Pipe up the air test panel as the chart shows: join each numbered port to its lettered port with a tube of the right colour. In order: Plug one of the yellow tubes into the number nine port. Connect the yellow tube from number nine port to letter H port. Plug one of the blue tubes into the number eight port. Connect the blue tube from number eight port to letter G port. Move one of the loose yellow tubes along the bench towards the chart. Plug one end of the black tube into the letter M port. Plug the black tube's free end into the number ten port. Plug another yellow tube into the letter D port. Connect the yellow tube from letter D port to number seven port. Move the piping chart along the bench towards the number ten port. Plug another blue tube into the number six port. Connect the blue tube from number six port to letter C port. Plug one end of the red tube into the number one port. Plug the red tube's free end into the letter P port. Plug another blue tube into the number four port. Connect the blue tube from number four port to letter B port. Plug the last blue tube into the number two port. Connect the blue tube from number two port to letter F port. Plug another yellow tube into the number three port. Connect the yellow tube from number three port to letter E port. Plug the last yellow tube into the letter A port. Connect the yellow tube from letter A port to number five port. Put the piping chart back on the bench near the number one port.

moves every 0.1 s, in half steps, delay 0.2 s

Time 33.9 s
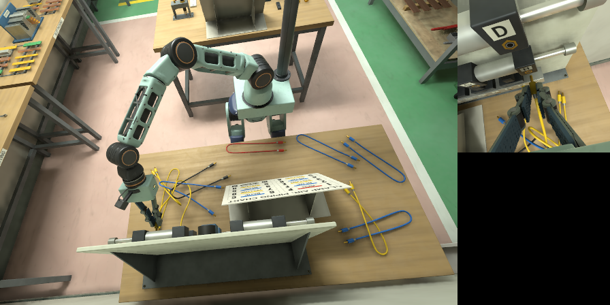C563 R410690280505586450400501492013e444615394

R503498501504498501500
R504496501509494501500
R505498496
R503500490
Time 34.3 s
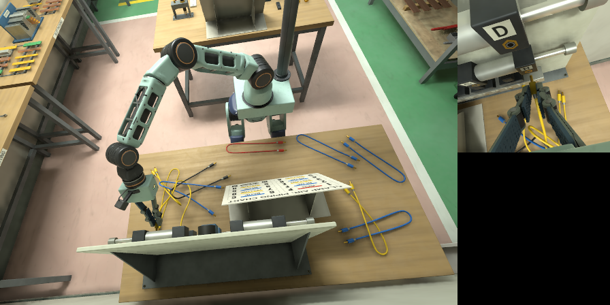C563 R410690281505587452400500491013e444615393

R501500489
R501498489
R502500487
R502500487
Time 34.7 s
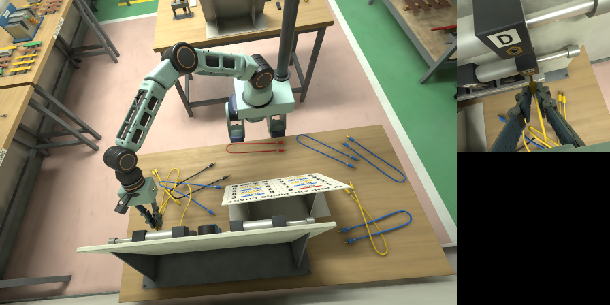C563 R411690279506588453401501489013e445617390

R500498483
R502498476
R504496469
R505494466
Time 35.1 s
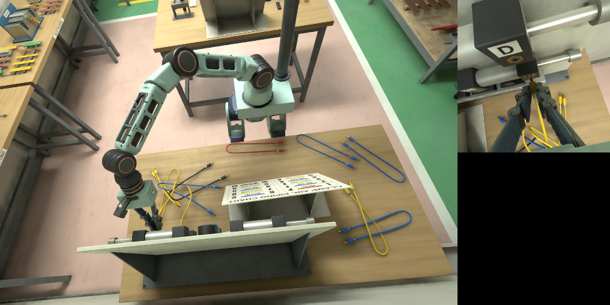C563 R411690276506589454401501489013e445618388

R506492468
R503496478
R502498493
R501500504
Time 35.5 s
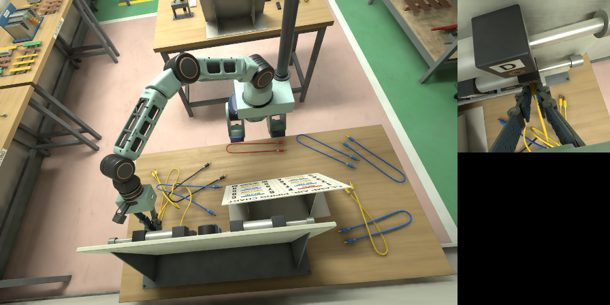C563 R411690274505590456401501489013e446621383

R502500506
R502500506
hold
hold
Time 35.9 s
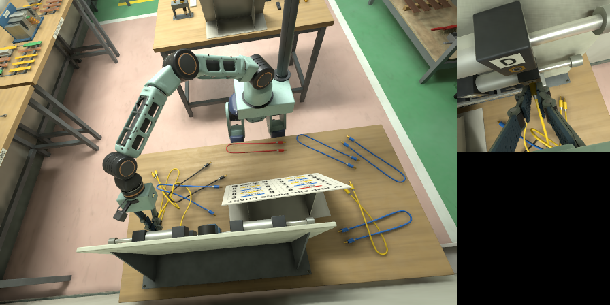C563 R411690274505588453401500490013e445619386

R502500506500498500513
hold
R500500506502500499500
hold
R500500500
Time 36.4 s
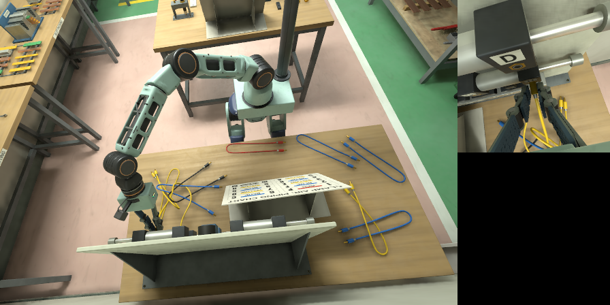C563 R411690275505588453401500489021e445619387

hold
R501490508
R500472523500498500500
R508462535502492499500
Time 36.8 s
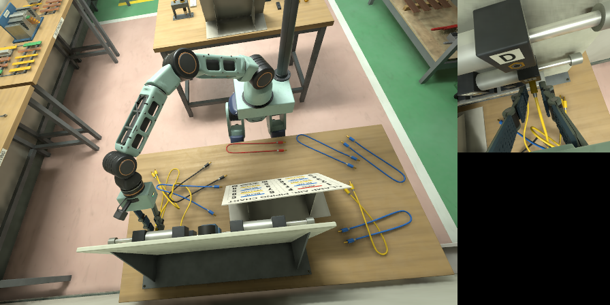C563 R411690275505588453401500489026e445619387

R522464541504484499500
R542486530504476499500
R557516518504470501500
R565542516506466500500
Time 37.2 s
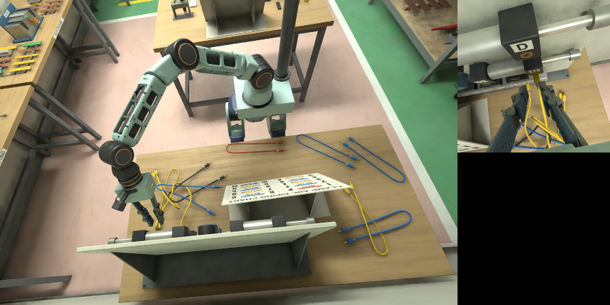C563 R413683282508589455401501483026e446614392

R568556519506464500500e485512505
R566568526506464500500
R559576530507464502500
R554578528506464504500
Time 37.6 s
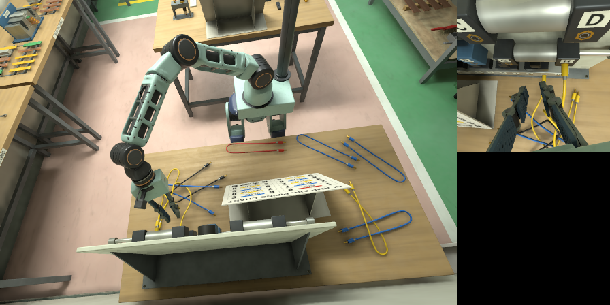C563 R427691286518590461408501460026e445614394

R551576527506464504500
R547566526506466504500
R546554524504466505500
R539546521502466506500
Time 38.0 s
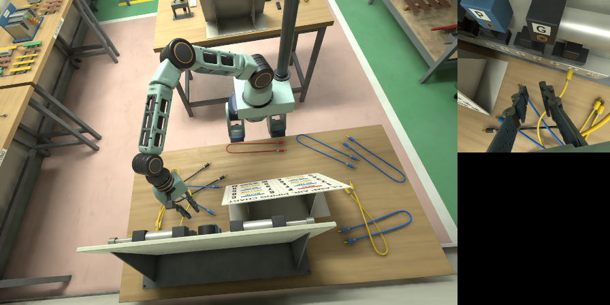C563 R439707292524593471422501437026e442617394

R529550516501470504500
R518554509503478501500
R508550504503484501500
R503532501
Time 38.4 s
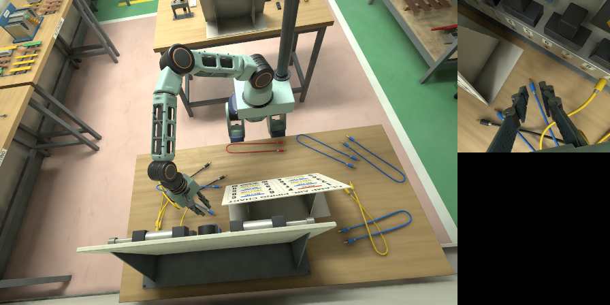C563 R447719296527594479440500420026e441621392

R500514500500498500500
R500502500
hold
hold
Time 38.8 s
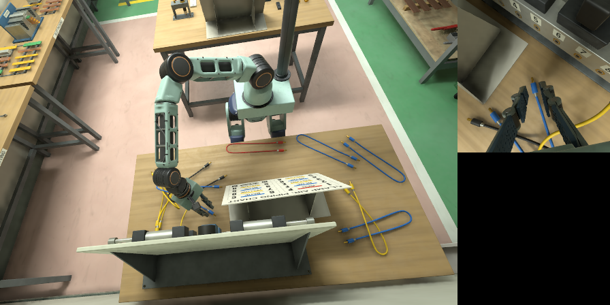C563 R448726297528594483446501416026e439625389

R500514500501500502500
R501530502501500504500
R501536502e494516494
R501532502e492518496
R500526500e494514496
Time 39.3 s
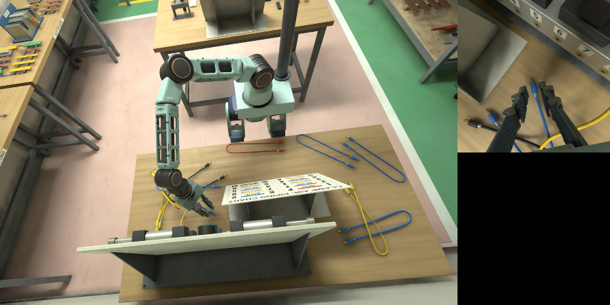C563 R448729297527595483446500416026e439626388

R502520499e497510497
R500510500
hold
hold
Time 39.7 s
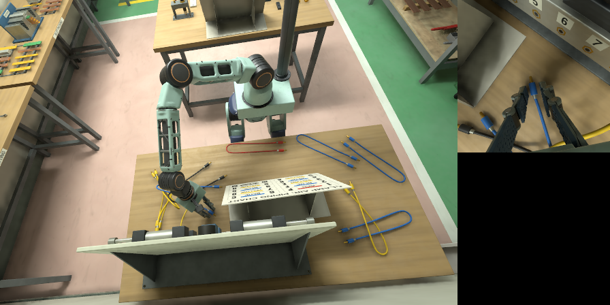C563 R448735297527595483446500416026e438629387

hold
R500500500500500500474
hold
hold
hold
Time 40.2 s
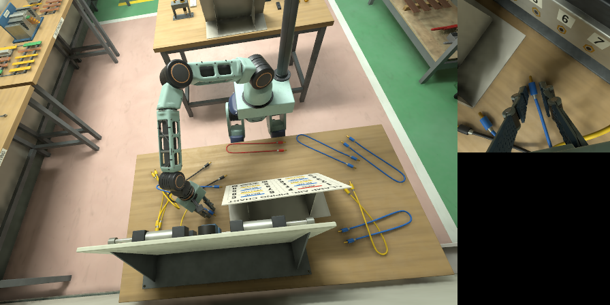C563 R448736297527595483446500416026e438629387

hold
hold
R500486500500502500500
R500460500497504499500
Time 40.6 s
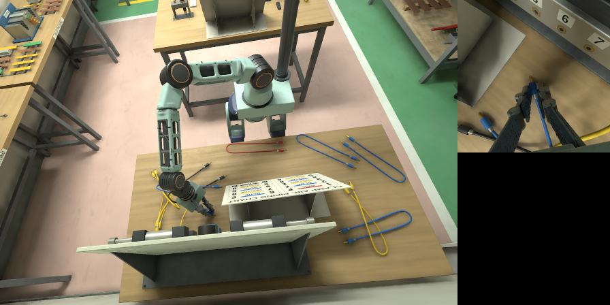C563 R448736297527595483446500416013e438629387

R497444499497512497500
R493446498496524495500
R490464495496532493500
R491490492496536493500
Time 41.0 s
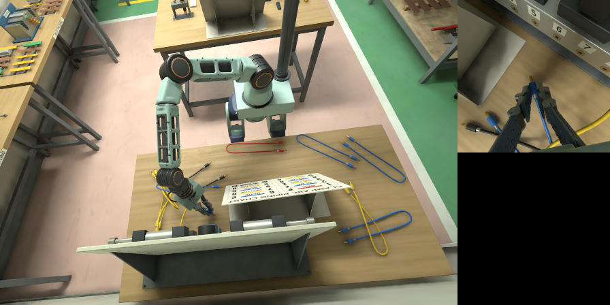C563 R448728297527594480442499418013e439625390

R487504492494538494500
R482502491494536496500
R475490489494536496500
R469482483494538496500
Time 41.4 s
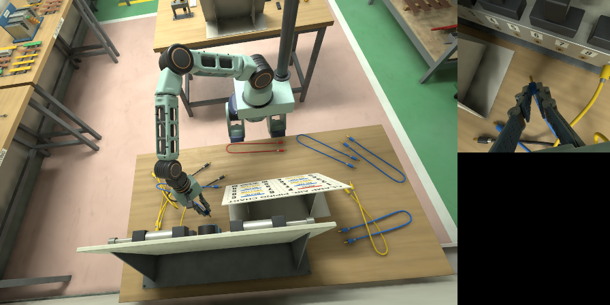C563 R446725295525592470423500436013e440620394

R465482478492538496500
R471492472493536498500
R473496469494536500500
R471490476494536500500
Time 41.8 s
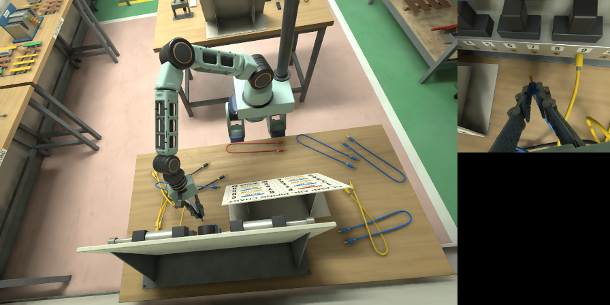C563 R440722292518590460409500460013e442616396

R474492479494532500500
R483506470494526500500
R492514469497516499500
R499508485500506500500
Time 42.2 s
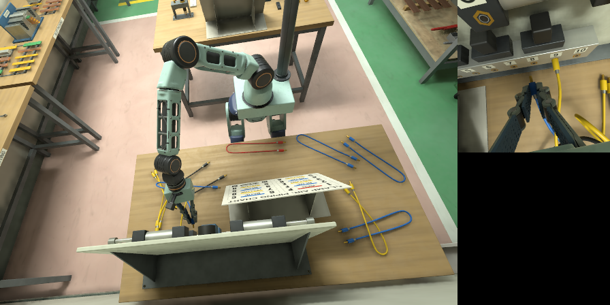C563 R434720287507587452401500484013e446613393

R499500498
hold
hold
R502502495500502500500
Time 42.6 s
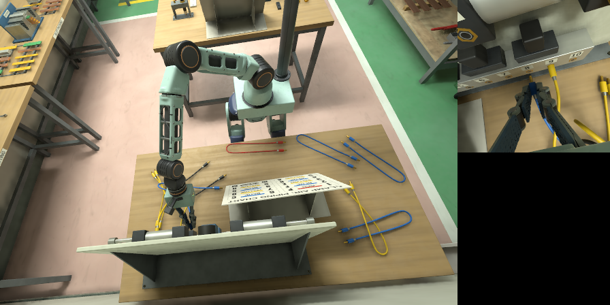C563 R433722283504587451400500492013e448614389

R503502490503504501500
R502502489
R501502489
R501502489
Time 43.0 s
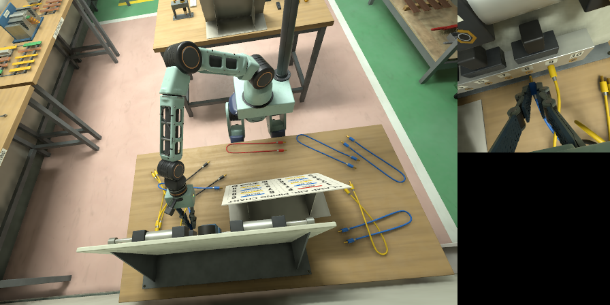C563 R433722282503587451400500493013e449614388

R502500487
R502498482
R503496478
R502494470
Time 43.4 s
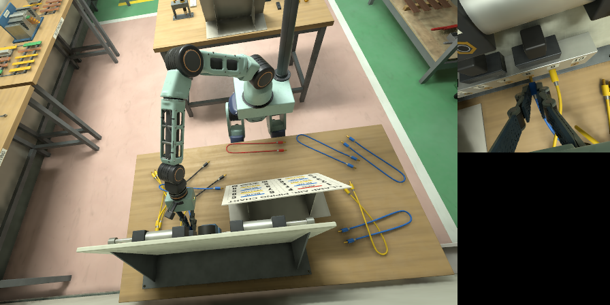C563 R433723279503587452400499493013e449615385

R502494468
R503494472
hold
R500496494
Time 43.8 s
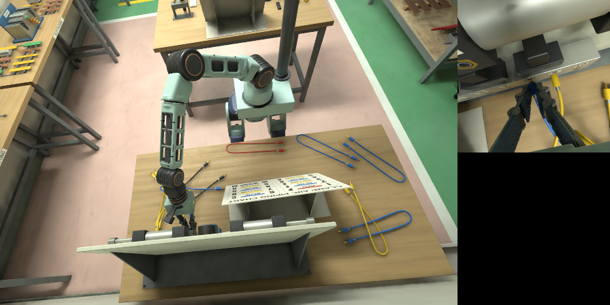C563 R433722276503589454400500493013e450616382

R499500504
R498500507
R499500509
hold
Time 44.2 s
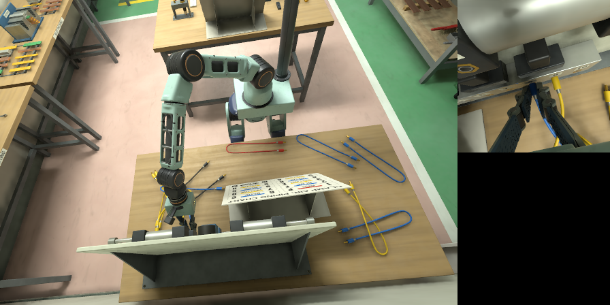C563 R434722276503588452400499493013e450616383

hold
R501500508502500499513
hold
R499500504
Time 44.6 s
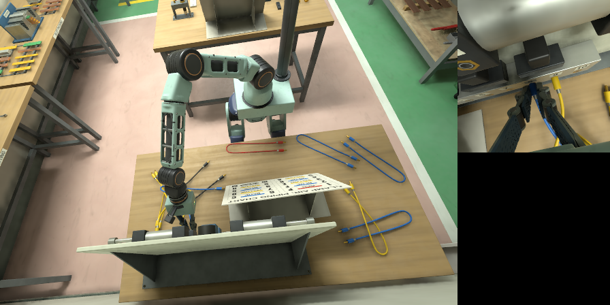C563 R434722276503587451400499493013e450616383

hold
R499496503
R498478520500498500500
R498462537502492499500
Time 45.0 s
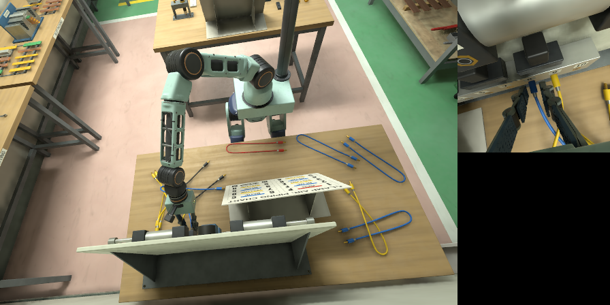C563 R433722277503587452400499493026e450616384

R498462539504480501500e480490545
R498474530504470501500e471508538
R496490514504464501500e469526519
R501502504503462501500e467536503
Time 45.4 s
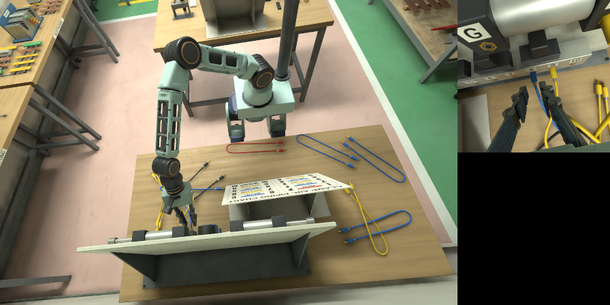C563 R433715284507588454401499483026e448612390

R503508503503462501500
R509504514503464501500
R513496532503464501500
R517490545503462501500
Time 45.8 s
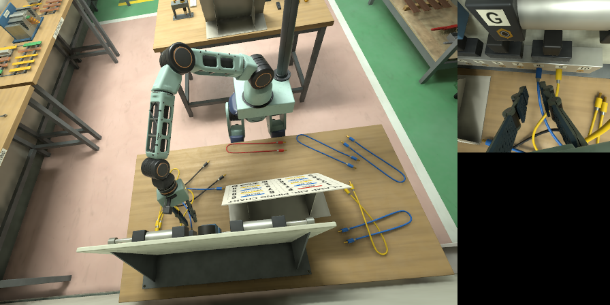C563 R433716286518590460410499456026e442619393

R523494555503462501500
R529500560503462501500
R533508560502464499500
R537516559500464500500
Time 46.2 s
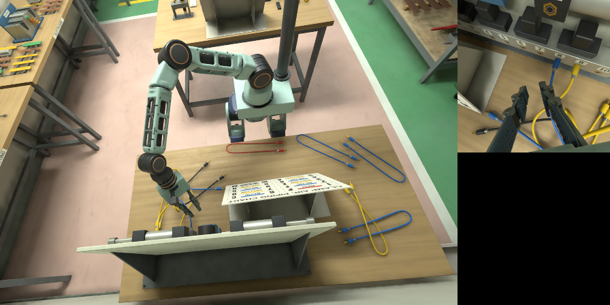C563 R438715296527591468426498433026e439620398

R537520557501462502500e486508528
R536520555501462502500
R535514552503462501500
R531506547503462501500
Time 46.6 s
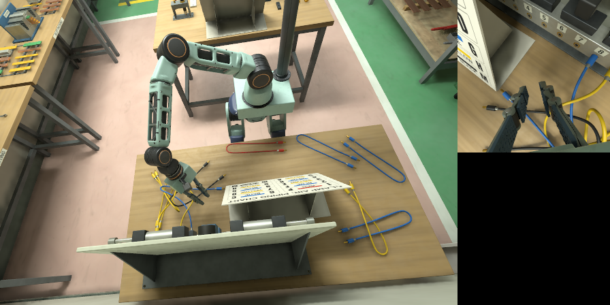C563 R446718309534591476447497415026e436620405

R526498544503462501500
R519496538502464499500
R517506532504464499500
R515522526504466499500
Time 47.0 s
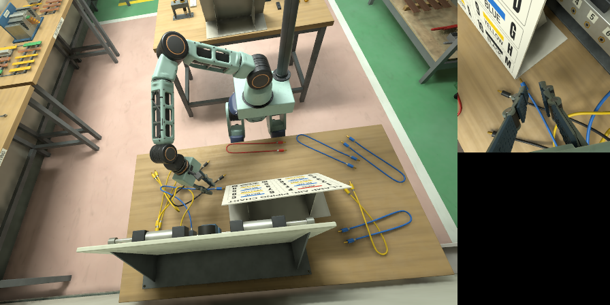C563 R451719319537592487473498404026e435620408

R510534518502476499500
R503538509502486499500
R501524504
R502508499
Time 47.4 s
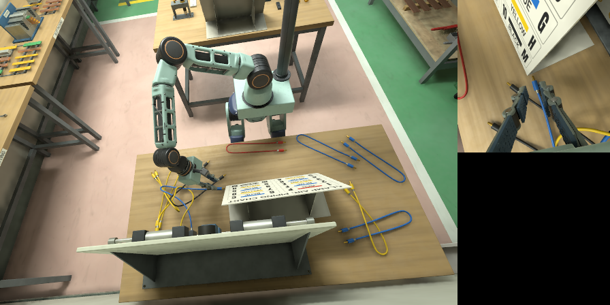C563 R454724324540592497494500400026e433624407

hold
hold
R502514495499498498500
R508530493499496496500
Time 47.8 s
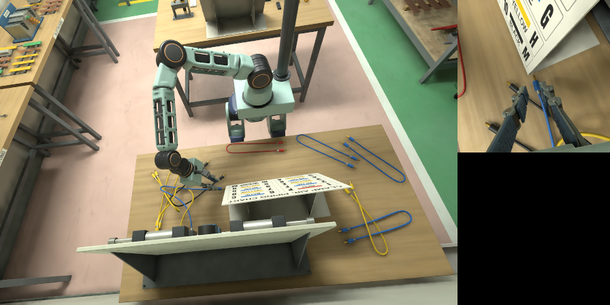C563 R454726324540592499496500400026e432626405

R508538493501496496500
R505534496499496498500
R504528499
R502522499500500500500
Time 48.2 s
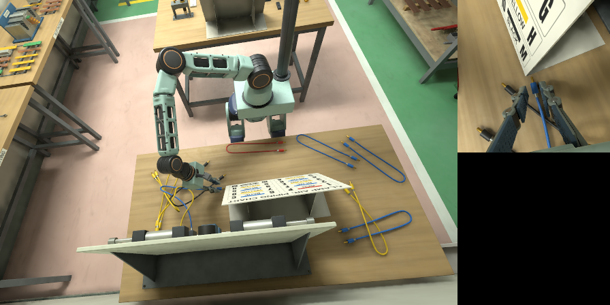C563 R456732323542591500498500400026e431630403

R500512500
hold
hold
hold
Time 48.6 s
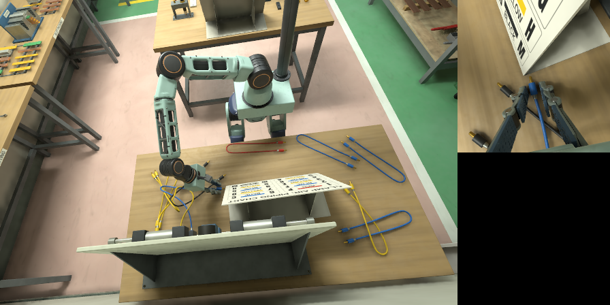C563 R456736323542591500499500400026e430633401

R500500500500500500474
hold
hold
hold
hold
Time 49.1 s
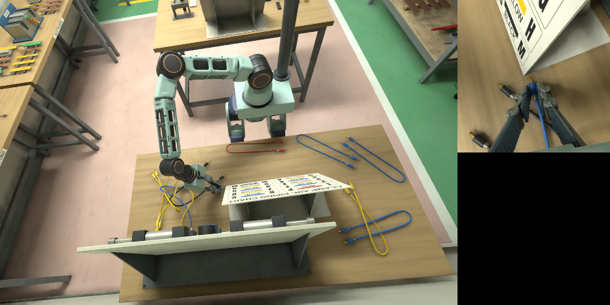C563 R456736323542591500499500400014e430632401

hold
R500494500
R497474499500504500500e500492513
R497452499499508498500
